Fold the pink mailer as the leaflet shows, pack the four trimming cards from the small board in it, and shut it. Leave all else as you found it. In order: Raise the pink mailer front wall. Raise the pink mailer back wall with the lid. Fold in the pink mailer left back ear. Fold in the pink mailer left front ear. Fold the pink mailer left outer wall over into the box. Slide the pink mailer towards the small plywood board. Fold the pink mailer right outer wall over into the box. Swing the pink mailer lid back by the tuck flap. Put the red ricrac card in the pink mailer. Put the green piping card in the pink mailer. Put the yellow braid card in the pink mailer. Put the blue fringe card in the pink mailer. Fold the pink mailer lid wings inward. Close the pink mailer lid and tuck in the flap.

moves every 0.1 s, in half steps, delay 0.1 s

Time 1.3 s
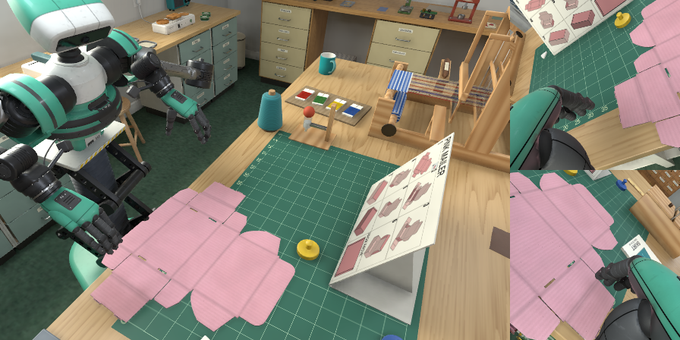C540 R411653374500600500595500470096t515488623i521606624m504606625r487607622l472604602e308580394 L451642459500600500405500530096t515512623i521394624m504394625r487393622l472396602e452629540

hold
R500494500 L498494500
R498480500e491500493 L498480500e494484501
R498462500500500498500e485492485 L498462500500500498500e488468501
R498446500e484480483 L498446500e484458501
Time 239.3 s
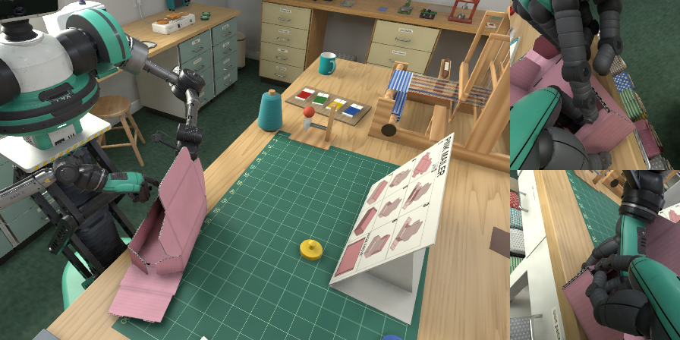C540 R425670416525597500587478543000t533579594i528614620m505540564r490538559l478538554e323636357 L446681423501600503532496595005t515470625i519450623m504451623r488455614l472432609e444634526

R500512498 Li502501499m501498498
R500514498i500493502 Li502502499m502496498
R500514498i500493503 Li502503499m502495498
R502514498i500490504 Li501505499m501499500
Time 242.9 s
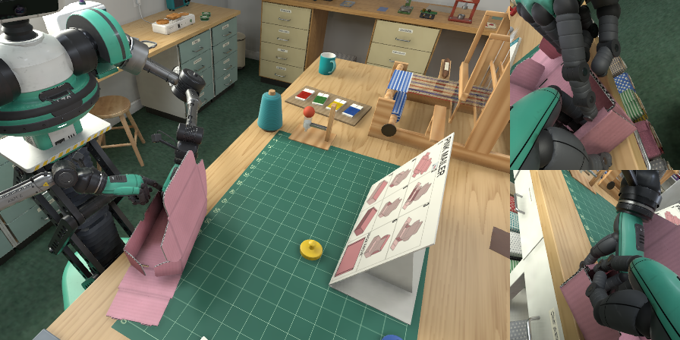C540 R425670415527596502587475543000t533579594i529611621m505540564r490538559l478538554e321636357 L446680423501600503532497595009t515471626i520447625m504447624r487445620l472433609e444634526

Ri500478504 Li499499499
Lt500494499i501498501m499501501r501500501l500502500
Ri500478505 L500504502500496500500t501486496i501501500m499500500r501505501l500507500
Ri500477505 L500504502500494500500t503470489i500510496m500504498l500513500
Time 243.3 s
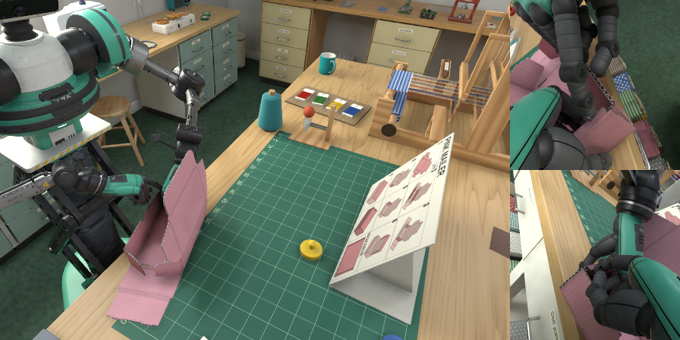C540 R425670415527596502587475543000t533579594i529610621m505540564r490538559l478538554e321636357 L445680423501600503532497595008t515470626i520447624m504447624r487445620l472433609e444634526

L500504504498492500500t505457478i499519490m501508495l500513500
R496518496 L500504504498492500500t506455475i498523488m501509495
R494510497497500506500 L500502502498492500500i499524487m501510495r501506497
R493502495498500502500 L500502502498492500500
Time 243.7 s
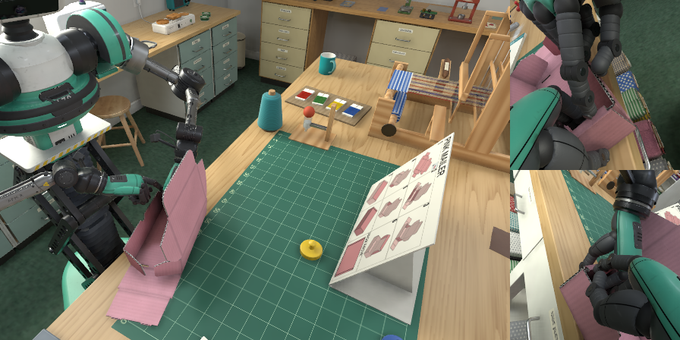C540 R426670415527596502587475543000t533579594i529610621m505540564r490538559l478538554e321636357 L446680424501600502527498596003t515465624i520447625m504447624r488448622l472447609e443634528

R491494495i499478505 L500502504498490500500
R491488493498498502500 L502500504498490500500m500511494
R489482493i499500500
R485482491i500506499
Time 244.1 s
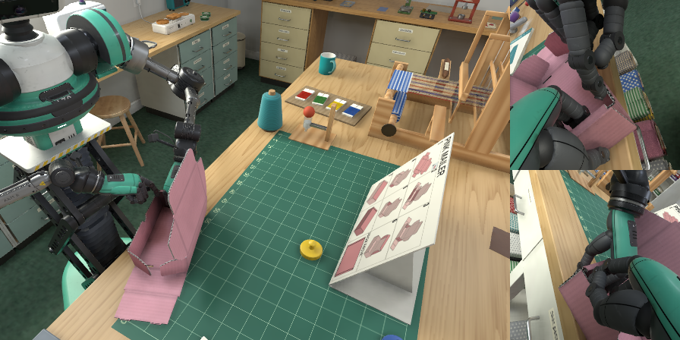C540 R424668414528596502587474543000t533579594i529592626m505540564r490538559l478538554e320635356 L446680425500600500521500598003t515465624i520447625m505447624r488449621l472448609e442635530

R481486492i500512498 L500500500
R481488492i500511498
Ri500511497
R496498498
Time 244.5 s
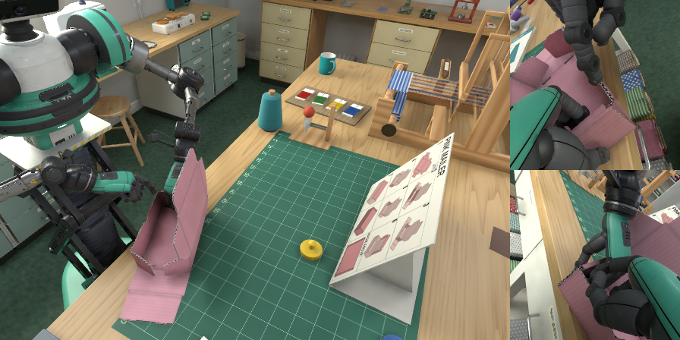C540 R421665412527596502587475543000t533578594i529602624m505540564r490538559l478538554e317631354 L446680425500600500520500598003t515465624i520447625m504448624r488449621l472448609e442634531

Ri500504498
R500500500 Lt506458476i499525486
hold
R498496496 L502496500
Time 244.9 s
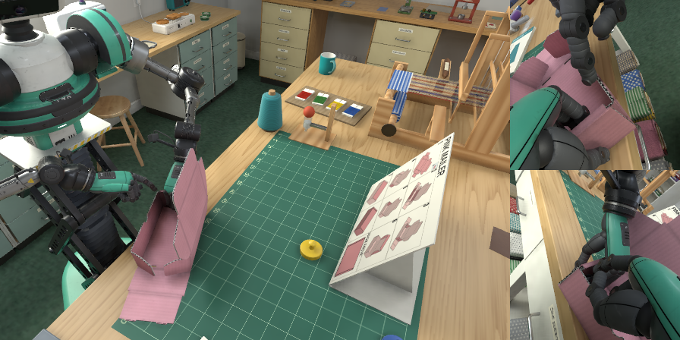C540 R420665412527596502587475543000t533578594i529609621m505540564r490538559l478538554e316630354 L446680425500600500520500598003t515465624i520447625m504448624r488449621l472448609e442634531

R493490491 L506490497498500500500
R490484481 L516486497494500501500
R485482469 L530486497494502501500
R484484459 L540490500494502501500
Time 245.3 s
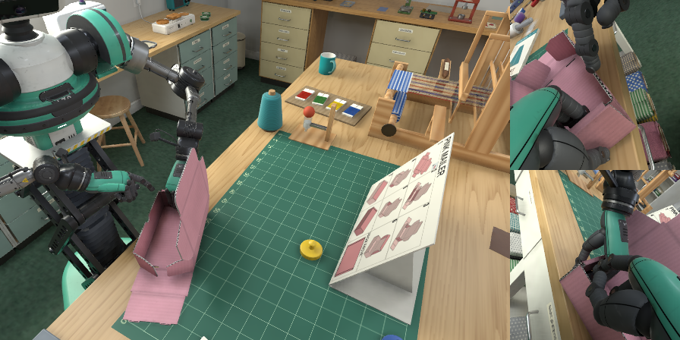C540 R419663410527596502587475543000t533578594i529609621m505540564r490538559l478538554e314628353 L448679424500600498521502598003t516465624i521446625m504448624r488449621l472448609e442634531

R486490453 L543494508496504500500
R488498453500498500500 L541498514496506500500t505459477i498527485
R489502451500496502500 L540496518498508500500
R491502451500496502500 L538496521498510500500
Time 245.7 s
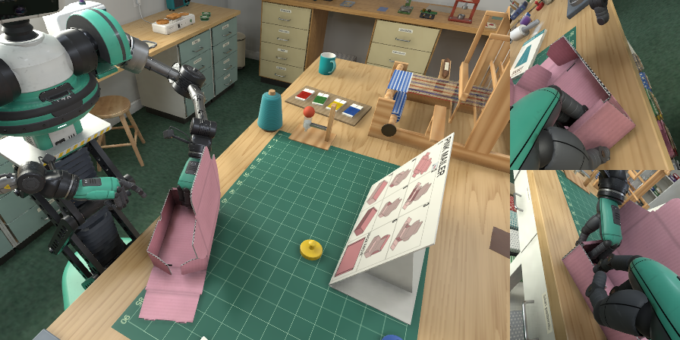C540 R416661400527596502586475544000t533578594i529609621m505540564r490538559l478538554e308619350 L456678426499600495524505597003t516464624i521446625m504448624r488450621l472448609e443633531

R495502450500494502500 L536498523498510500500
R497504448500492502500 L536500525498510500500
R499504448502490502500 L537498527498510500500
R501504450502490502500 L537498527498510500500
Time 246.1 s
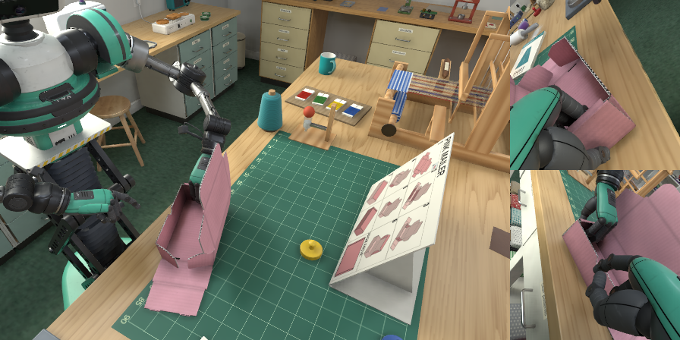C540 R415662390526597504584476548000t533578594i529609621m505540564r490538559l478538554e304611348 L464677430498600495531506595003t516464624i521446625m504448624r488450621l472448609e444631532

R504506451502490502500 L536498525500510500500
R506508451500488502500 L536500525498510500500t504459478
R508510451500486504500 L536500525498510500500
R510510453500486504500 L537500527498508500500
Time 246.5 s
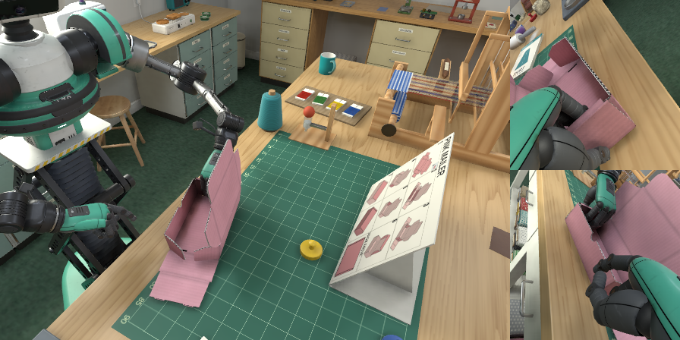C540 R415663380524597507581476554000t533578594i529609621m505540564r490538559l478538554e304609348 L471677435498600494537507592003t516464624i521446625m504448624r488450621l472448609e445630533

R512510453502486504500 L535498527498508500500
R512512453502486502500 L535500527498510500500
R514514453500484502500 L535500527498510500500
R516516454500484504500 L535500527498510502500
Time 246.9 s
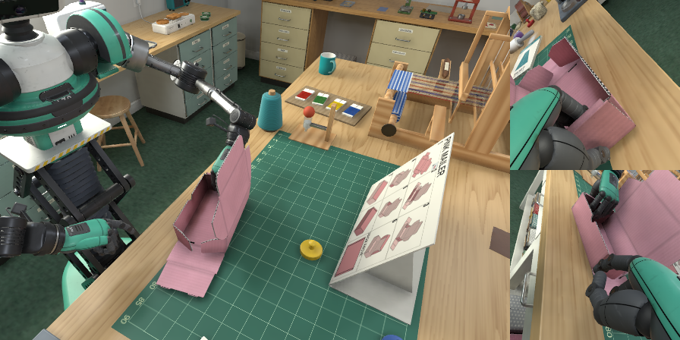C540 R418666371521597510575477562000t533578594i529609621m505540564r490538559l478538554e308613348 L478677441497600493543508590003t516464624i521446625m504448624r488450621l472448609e445629532

R518516454500484504500 L535500527498510502500
R518516456500486504500 L535500527498510500500t503460478i498528484
R518518456500486504500 L535500529498510500500
R520518456502484504500 L533500531498510500500
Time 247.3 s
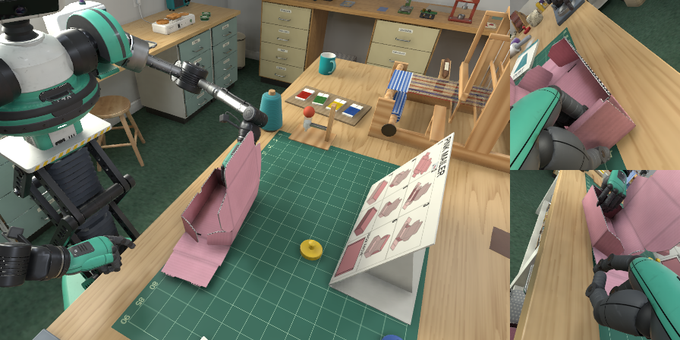C540 R421669362517598513569479569000t533578594i529609621m505540564r490538559l478538554e315619348 L486677446496600491549510586003t516464624i521446625m504448624r488450621l472448609e446628530

R520520458502484504500 L531500531496510500500
R519520462500486502500 L527500528498508500500
R514516473500490502500 L522502522498506500500
R508508483500494502500 L513500515498504500500
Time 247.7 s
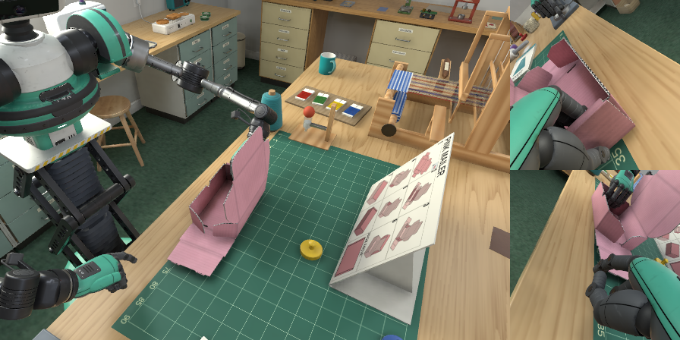C540 R425673354514598516561479576000t533578594i529609621m505540564r490538559l478538554e326623349 L492678452495599490555511583003t516464624i520446625m504448624r488450621l472448609e448627529

hold
hold
R500500500498500500500
hold
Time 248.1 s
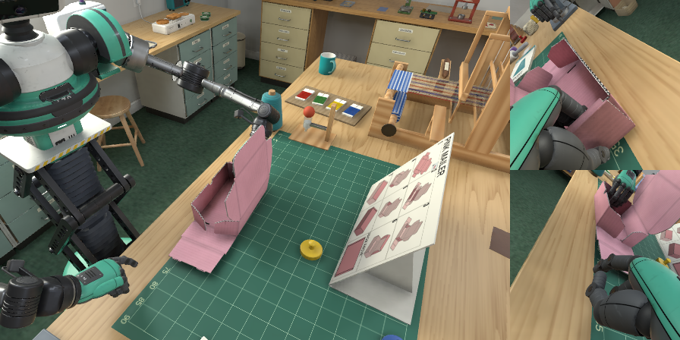C540 R425674352513598517560479577000t533578594i529609621m505540564r490538559l478538554e329624349 L493678453494599489556512582003t516464624i520446625m504448624r488450621l472448609e448627528

Lt502460479i498529483
Ri500501500
Rt504502500i500506498m500499505r500500501
Rt514509497i499518491m500504534r500497516l501497504
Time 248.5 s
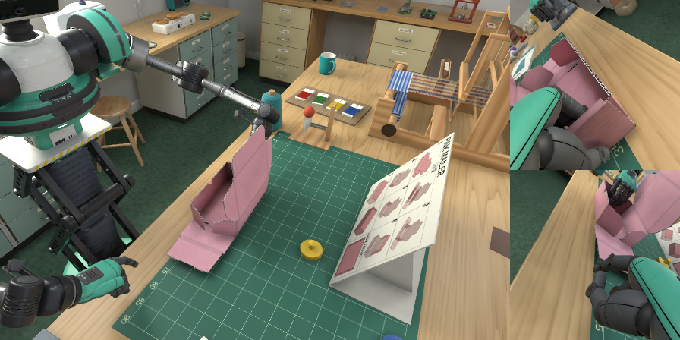C540 R425674352513598516560479577000t533579594i529610621m505540564r490538559l478538554e329624349 L493678453494599490556512582003t516465624i521446625m504448624r488450621l472448609e448627528

Rt520516491i498523486m499546561r497520552l497504531
Rt518520483i498523483m499605538r493575556l488539549
Rt509518481m499602506r492607520l484580530
Rt503511486r495586487l485580499
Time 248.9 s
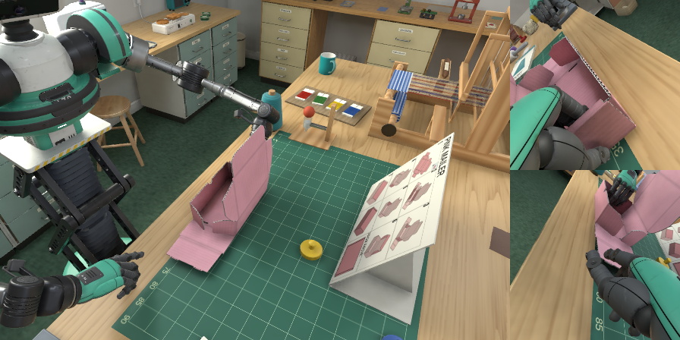C540 R425674352513598516560479577013t557596583i527637605m504612627r485581622l476556599e329624349 L493678453494599490556512582003t516465624i521446625m504448624r488450621l472448609e448627528

Rt498505495i500503496m500518487l489547482
Ri500503496m500509492r500510491
Ri500503496m500507494r500503496l499504495 L500498500
R506506497500498500500
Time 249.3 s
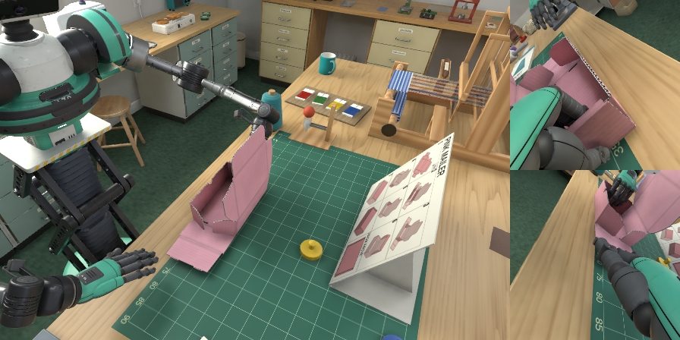C540 R425674352513598516560479577026t556604574i527640602m504650605r482644599l460621587e329624349 L493678453494599490556512582003t516465624i521446625m504448624r488450621l472448609e448627528

R514512495502496500500m500501498
R521522492502494500500t501500500 L500498500498502502500
R527528491502494498500 L502496502496502502500
R529532491500494498500t501500500m500499500 L502494502494500503500
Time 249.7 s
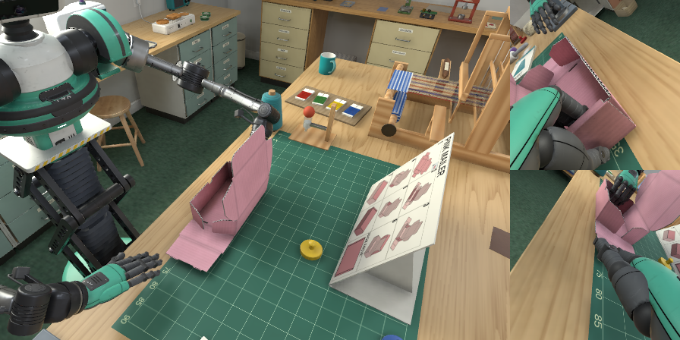C540 R428677351512598518558478579027t556604575i527640601m504651606r482644597l460623585e333625350 L493677453494599489556513582003t516465624i521446625m504448624r488450621l472448609e448627528

R529532489500494500500t499500500m500499500
R529532489500492500500m500504495 L498496502496500500500t502461479i498529482
R530534493500492500500 L500496502496500500500
R528536497500492500500 L500496502496500502500
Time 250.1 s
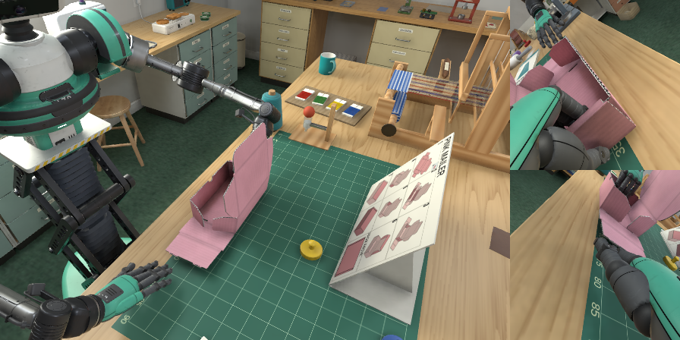C540 R434684349512597519553477581026t556604575i527640601m504649608r482644597l460623585e344628353 L493677453493599486556515581003t515465624i521446625m504448624r488450621l472448609e448627528

R526534502498494500500 L500496500496500502500
R520528504498494498500m500499500 L500496500496500502500
R514520505
R506512503500498500500m500504495 L498498500498500500500
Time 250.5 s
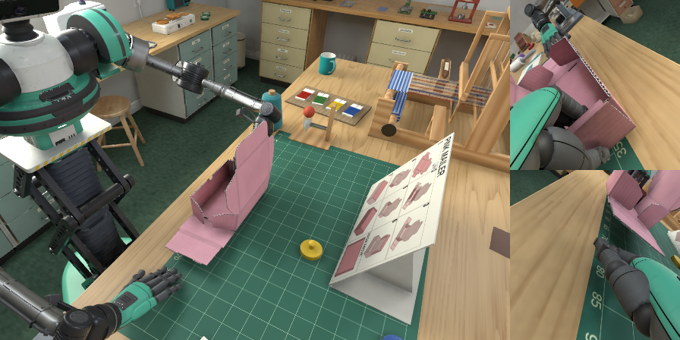C540 R439690349512597519550477584026t556604574i527640601m504648608r482644597l460623585e355628358 L493676453491598484556518581003t515465624i520446625m504448624r488450621l472448609e448627528

L498498500
Rm500506493
hold
Rm500499500
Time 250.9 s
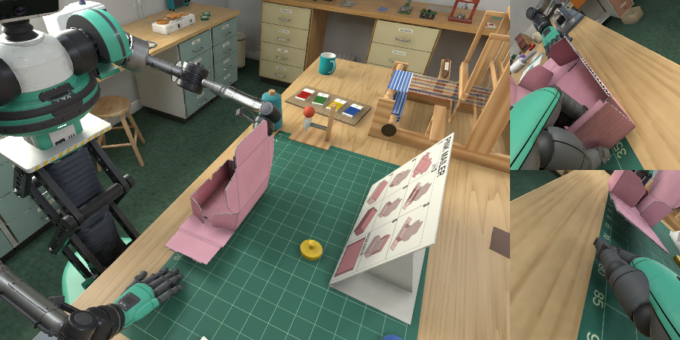C540 R440691350511597520549477584027t556604574i527640601m504651605r482644597l460623585e357628359 L493676453492598484556518581003t515465624i520446625m504448624r488450621l472448609e448627528

Rm500499500
hold
Rm500505494 L498498500
Rm500506493
hold
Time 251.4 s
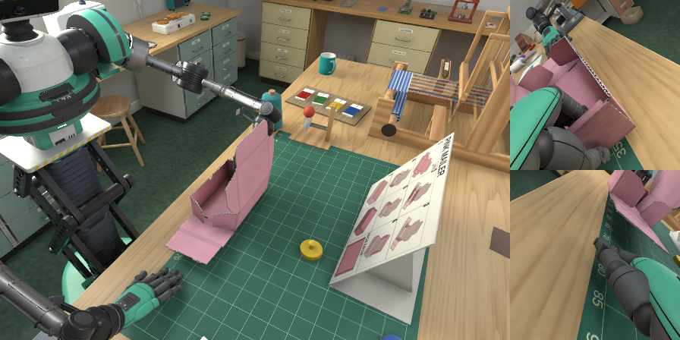C540 R440691350511597520549477584026t556604574i527640601m504649608r482644597l460623585e357628359 L493676453492598484556518581003t515465624i520446625m504448624r488450621l472448609e448627528

Rm501500500 Lt502461480i498530482
Rm501500500
Ri500503496m500502497
R502498504m500500499
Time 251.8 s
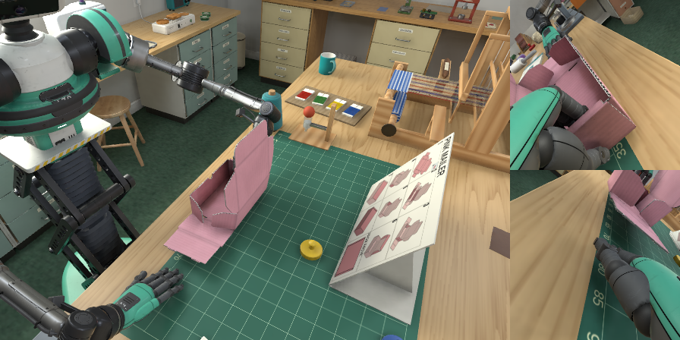C540 R440691350511597520549477584026t556604574i527640601m505650606r482644597l460623585e357628359 L493676453492598484556518581003t515465624i521447625m504448624r488450621l472448609e448627528

R509498507500498500500
R515498515500496500500m500503495
R522498520500494500500
R524500524500494500500 L500500500
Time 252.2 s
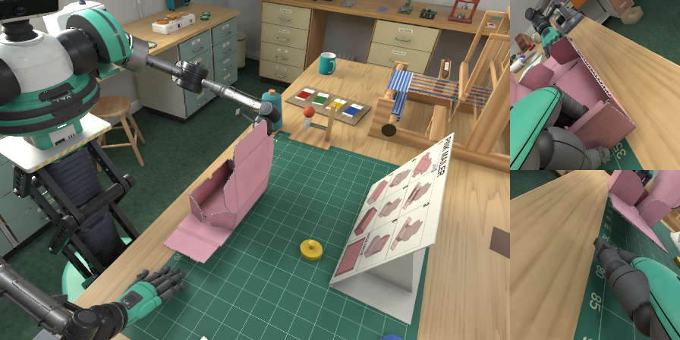C540 R441691351511597520548477585026t556604574i526640601m505648608r482644597l460623585e359628360 L493676453492598484556518581003t515465624i521447625m504448624r488450621l472448609e448627528

R526498524500494500500 L500502500
R524498522498494500500 L500504500500500500500
R520498518m500499500 L500506500502500500500
R511500513500496500500m500503496 L500506498
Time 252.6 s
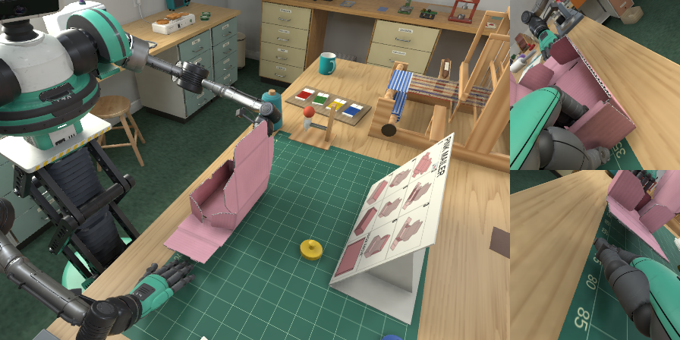C540 R446691356510597520544477587027t556604574i526640601m505650606r482644597l460623585e366627363 L493677453492598484556518581003t515465624i521447625m504448624r488450621l472448609e448627528

R505498506 L498506498502500498500
Rm500505493 L498506498502500498500
L498506500504500498500e502494502
L500506500
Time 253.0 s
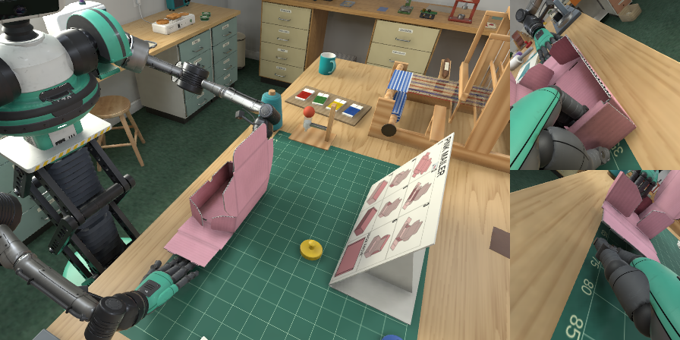C540 R448691357510597520543477587026t556604574i526640601m505650606r482644597l460623585e368626364 L493678453492599486556516581003t515465624i521447625m504448624r488450621l472448609e448628528

Rm500499500 L500506500502500498500
Rm500503496 L500508500i498530481r501506497
L500506498502500500500
hold
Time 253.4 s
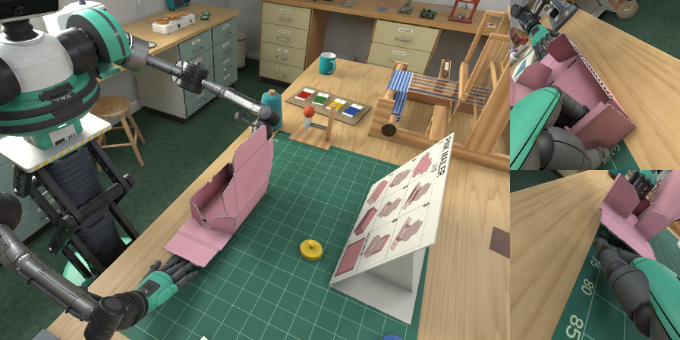C540 R448691357510597520543477587026t556604574i526640601m505648608r482644597l460623585e368626364 L493680453493599487556514582003t515465624i521447625m504448624r488450621l472448609e448627528

hold
hold
L498500500502500498500t500478492i499516492m501505497r500503499
Rm500499500 Lt500499500i500501500m500501500r500500501
